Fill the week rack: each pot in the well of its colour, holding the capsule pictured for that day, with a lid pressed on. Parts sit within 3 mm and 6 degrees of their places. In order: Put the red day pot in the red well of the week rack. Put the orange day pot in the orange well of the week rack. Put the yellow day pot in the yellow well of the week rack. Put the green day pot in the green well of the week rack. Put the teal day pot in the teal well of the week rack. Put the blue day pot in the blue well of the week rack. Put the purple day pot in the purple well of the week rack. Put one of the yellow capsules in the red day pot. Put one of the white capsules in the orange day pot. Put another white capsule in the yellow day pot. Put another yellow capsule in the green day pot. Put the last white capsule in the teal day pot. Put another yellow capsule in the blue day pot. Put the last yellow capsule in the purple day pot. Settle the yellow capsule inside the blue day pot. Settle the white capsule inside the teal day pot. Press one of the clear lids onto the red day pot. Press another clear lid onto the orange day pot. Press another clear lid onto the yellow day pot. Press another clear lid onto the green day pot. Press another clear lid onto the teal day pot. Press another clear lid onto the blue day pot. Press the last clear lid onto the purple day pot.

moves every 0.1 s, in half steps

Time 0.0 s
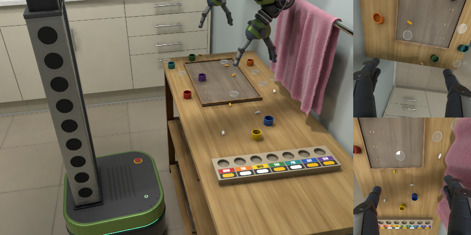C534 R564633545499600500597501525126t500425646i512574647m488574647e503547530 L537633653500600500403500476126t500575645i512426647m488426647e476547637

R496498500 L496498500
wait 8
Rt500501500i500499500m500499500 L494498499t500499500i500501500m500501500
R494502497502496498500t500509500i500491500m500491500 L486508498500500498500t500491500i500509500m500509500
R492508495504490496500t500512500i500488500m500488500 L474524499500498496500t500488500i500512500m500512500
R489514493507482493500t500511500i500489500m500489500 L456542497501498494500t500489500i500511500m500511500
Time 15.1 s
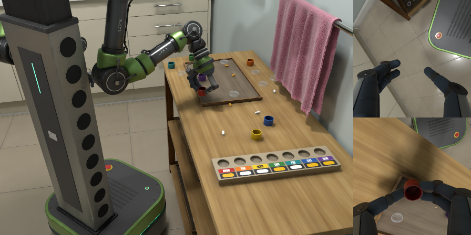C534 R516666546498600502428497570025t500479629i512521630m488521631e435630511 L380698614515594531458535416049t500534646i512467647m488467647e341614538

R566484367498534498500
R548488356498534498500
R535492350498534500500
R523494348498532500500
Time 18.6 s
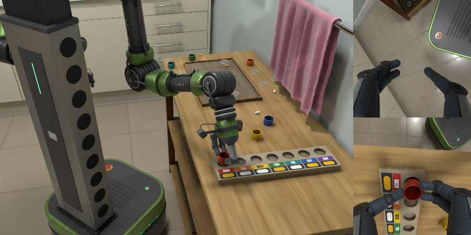C534 R527670448499600504468496595026t500478629i512521630m488521631e462633521 L380698613515594531458535416049t500534646i512467647m488467647e341614538

R498524502
R500518502
R500514502t500504499i500497499m500496499
Rt500501500i500499500m500499500
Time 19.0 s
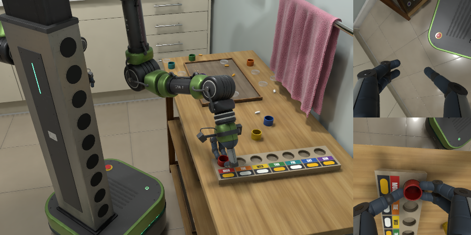C534 R527673448500600504468496595026t500478630i512521630m488521631e462633522 L380698613515594531458535416049t500534646i512467647m488467647e341614538

Rt500499500i500501500m500501500
Rt500498500i500502500m500502500
Rt500497500i500504500m500504500
Rt500495500i500504500m500504500
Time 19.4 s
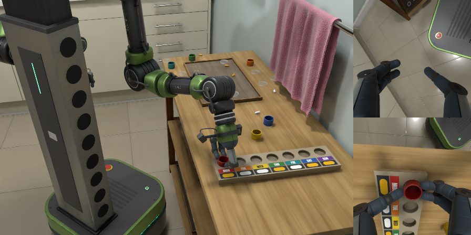C534 R527674448500600504468496595031t500476630i512524631m488524631e462633522 L380698613515594531458535416049t500534646i512467647m488467647e341614538

Rt500491500i500508500m500508500
Rt500490500i500506500
Rt500492500
Rt500494500
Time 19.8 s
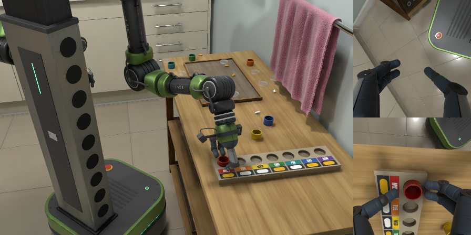C534 R527674448500600504468496595047t500466629i512530631m488530631e462633522 L380698613515594531458535416049t500534646i512467647m488467647e341614538

hold
Rt500499500
R500498502
Rt500501500
Rt500502500
Rt500503500
Rt500503500
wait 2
R498490500
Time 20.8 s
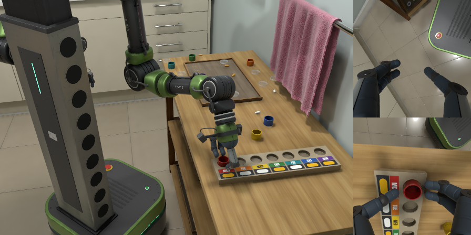C534 R527673448500600504468496595046t500467629i512531631m488531631e462633522 L380698613515594531458535416049t500534646i512467647m488467647e341614538

R500482502
R502468512500496500500
R506462527500492500500
R511464557500484500500
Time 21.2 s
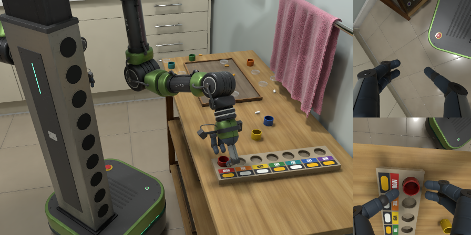C534 R527671449500600504467496594046t500468629i512531631m488531631e462633522 L380698613515594531458535416049t500534646i512467647m488467647e341614538

R518474586500476500500
R523484617500468500500
R528492638498460498500
R532496649498456498500
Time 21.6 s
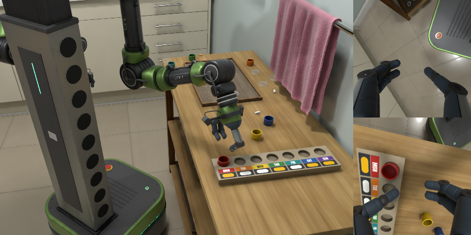C534 R530667462499600504456496590046t500468629i512531631m488531631e456634527 L380698613515594531458535416049t500534646i512467647m488467647e341614538

R534498653500452498500
R534498653500450498500
R531500655502446498500
R532500653502446498500
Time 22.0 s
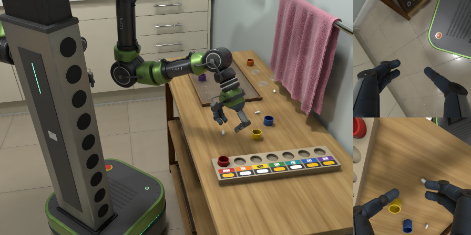C534 R536666487499600502433498574046t500468629i512531631m488531631e448633530 L380698613515594531458535416049t500534646i512467647m488467647e341614538

R532498653502446498500
R534498651502446498500
R534498653502446498500
R532500653502444498500
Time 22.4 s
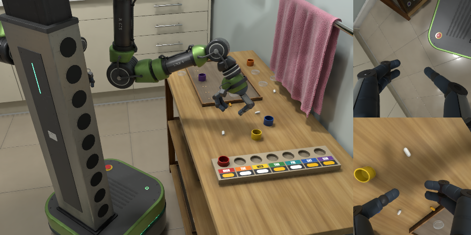C534 R541666508499600502416498555046t500468629i512531631m488531631e444633527 L380698613515594531458535416049t500534646i512467647m488467647e341614538

R531500655502446498500
R533500655502446498500
R535500656502448498500
R535500656502450498500
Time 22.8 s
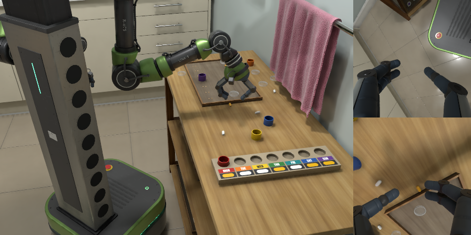C534 R546666534499600501403499526046t500468629i512531631m488531631e448633524 L380698614515594531458535416049t500534646i512467647m488467647e341614538

R535500656500452500500
R535500656500454500500
R538500654500458500500
R537500656502460500500
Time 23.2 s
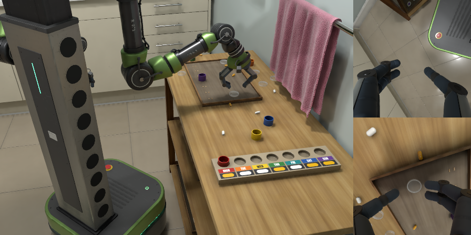C534 R551667557499600500400499502046t500468629i512531631m488531631e458634526 L380698614515594531458535416049t500534646i512467647m488467647e341614538

R539500656502462500500
R539500656502464500500
R539500656502468500500
R541500657502470500500
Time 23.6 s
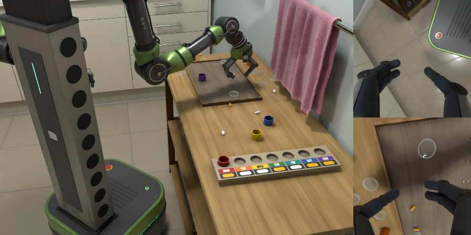C534 R558667580498600500402498483046t500468629i512531631m488531631e471632534 L380698614515594531458534416049t500534646i512467647m488467647e341614538

R543500657502472500500
R545502655502474498500
R550502652500476498500
R557504647500480498500
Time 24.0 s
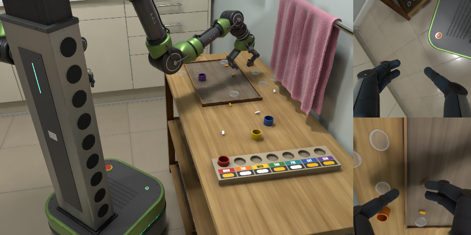C534 R564667601498600500405498470046t500468629i512531631m488531631e483628546 L380698614515594531458534416049t500534646i512467647m488467647e341614538

R562506642500482500500
R564506628502486500500
R561504611502490500500
R551502585502492498500
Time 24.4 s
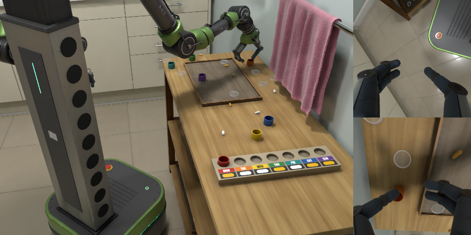C534 R573669623497600499408497461046t500468629i512531631m488531631e496618560 L380698614515594531458534416049t500534646i512467647m488467647e341614538

R539500561
R525500534
hold
hold
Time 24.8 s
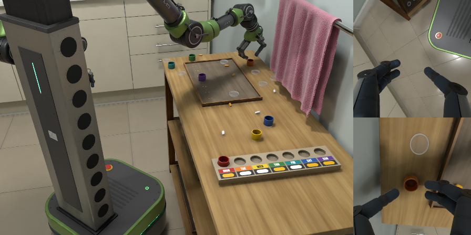C534 R579669632498600499409498459046t500468629i512531631m488531631e501612567 L380698614515594531458534416049t500534646i512467647m488467647e341614538

R502498502
R500498500500500500500
hold
hold
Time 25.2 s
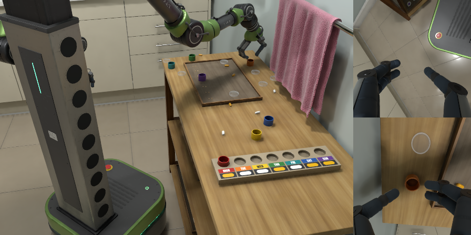C534 R579669633498600499409498459046t500468629i512531631m488531631e502612567 L380698614515594531458534416049t500534646i512467647m488467647e341614538

R500512500
R500526500
R500536500
R498536498
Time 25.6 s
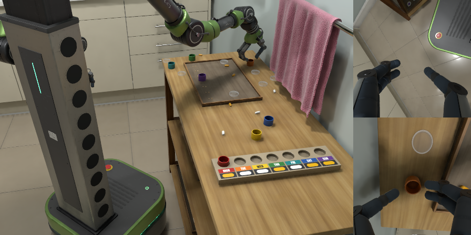C534 R580673633498600499409498459046t500468629i512531631m488531631e502612567 L380698614515594531458534416049t500534646i512467647m488467647e341614538

R498530498
R498522498
hold
hold
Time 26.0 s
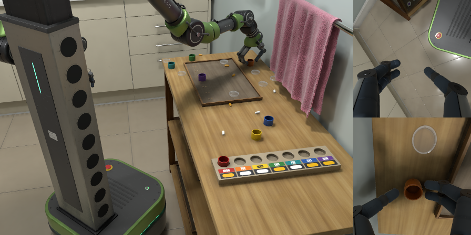C534 R580677633498600499409498459046t500468629i512531631m488531631e502611567 L380698614515594531458534416049t500534646i512467647m488467647e341614538

hold
Rt500504500i500496500m500495499
R498498500t500505500i500495500
Rt500505500i500495500m500495500
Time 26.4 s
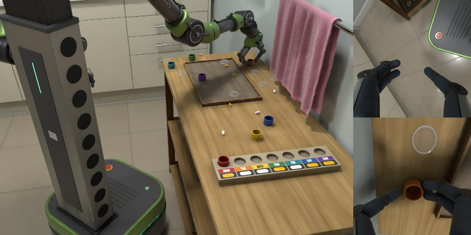C534 R580677633498600499409498459040t500470629i512528631m488528631e502611567 L380698614515594531458534416049t500534646i512467647m488467647e341614538

Rt500505500i500495500m500495500
Rt500505500i500495500m500495500
Rt500505500i500495500m500495500
Rt500505500i500495500m500495500
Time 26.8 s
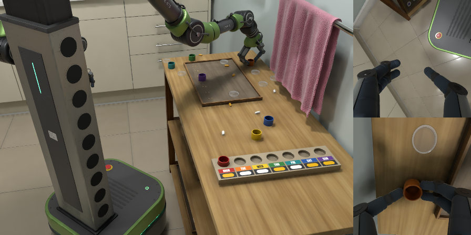C534 R580677633498600499409498459029t500476629i512523631m488522631e502611567 L380698614515594531458534416049t500534646i512467647m488467647e341614538

Rt500499500i500500499m500495500
Rt500501499i500499499m500499499
Rt500504498i500497499m500499499
Rt500506498i500497499
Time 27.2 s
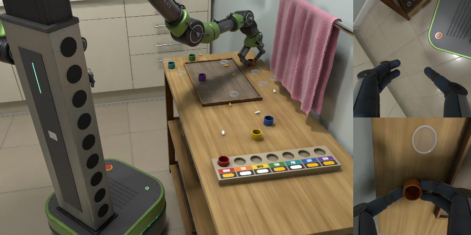C534 R580677633498600499409498459027t500477629i512522630m488521631e502611567 L380698614515594531458534416049t500534646i512467647m488467647e341614538

R498492498t500504498
R498486498t500504498m500498499
R497476495
R493470491m500497499
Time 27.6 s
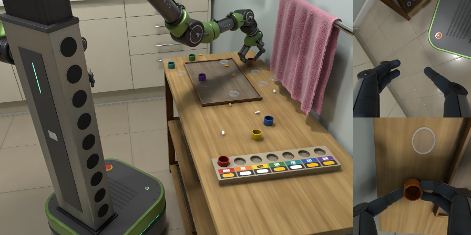C534 R579675633498600499409498459027t500478629i512522631m488521631e502612567 L380698614515594531458534416049t500534646i512467647m488467647e341614538

R485464477500502500500i500496499
R476460460500504500500
R462458433500506500500
R450462409500508500500
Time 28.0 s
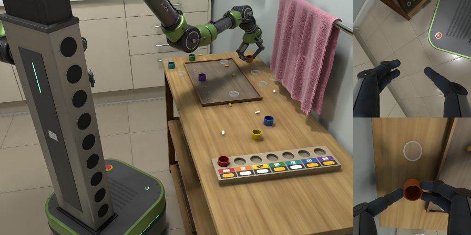C534 R576669626498600500408498461027t500478629i512522631m488521630e498616563 L380698614515594531458534416049t500534646i512467647m488467647e341614538

R444466383500510500500t500504498m500497498
R443472367500514500500t500505498i500495498m500496498
R445480353500518500500
R450486346500522500500
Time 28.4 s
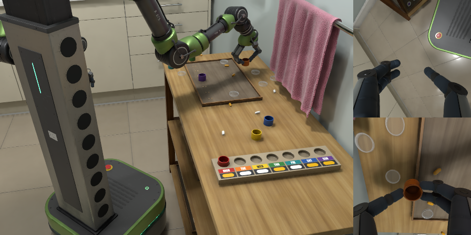C534 R568665607499600500405499467026t500478629i512522631m488521630e487625550 L380698614515594531458534416049t500534646i512467647m488467647e341614538

R457490343498524500500
R461492342498526502500
R465494340498528502500
R466496338500530502500
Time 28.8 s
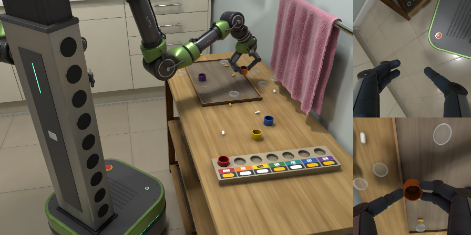C534 R562664583499600500402499481026t500478629i512522631m488521630e476631537 L380698614515594531458534416049t500534646i512467647m488467647e341614538

R468496339500534500500
R467496341500536500500
R469498341498538500500
R471500341498540500500
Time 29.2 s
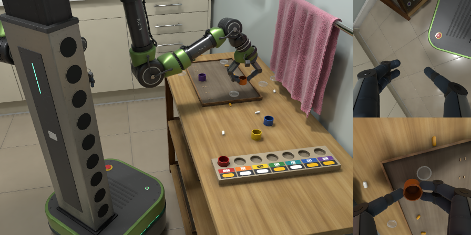C534 R558664559499600501400499499026t500478629i512522631m488521630e465633529 L380698614515594531458534416049t500534646i512467647m488467647e341614538

R472500339498542502500
R472498339498544502500
R472496339498546502500
R472498339498548500500
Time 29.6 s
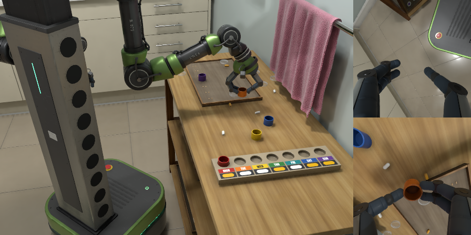C534 R554664537498600502402498519026t500478629i512522631m488521630e457634526 L380698614515594531458535416049t500534646i512467647m488467647e341614538

R474500340498548500500
R474502340498550500500
R476502340498550500500
R474500338498552500500
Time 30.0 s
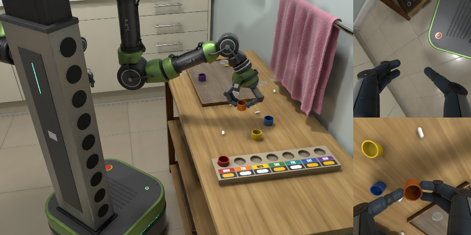C534 R550664510499600502411498546026t500478629i512522631m488521630e453633526 L380698613515594531458535416049t500534646i512467647m488467647e341614538

R474500338498550502500
R474498338498550502500
R476498338498548502500
R476500338498548502500
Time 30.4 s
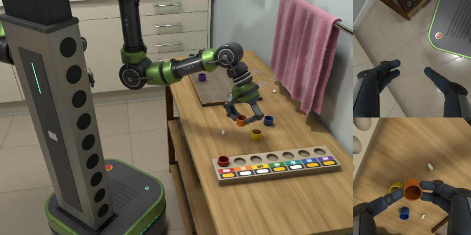C534 R546664486499600503426497567026t500478629i512522631m488521630e456634526 L380698613515594531458535416049t500534646i512467647m488467647e341614538

R474504338498546502500
R475506342498544502500
R478510352498540500500
R479512369498534500500
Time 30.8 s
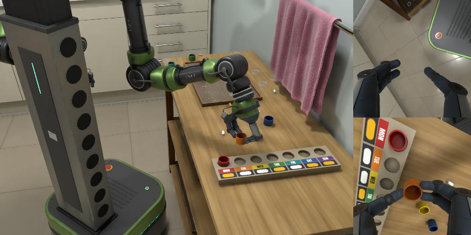C534 R542665463499600503443497582026t500478629i512522631m488521630e464633522 L380698613515594531458535416049t500534646i512467647m488467647e341614538

R485512396498526500500
R488508423498518502500
R493504454
hold
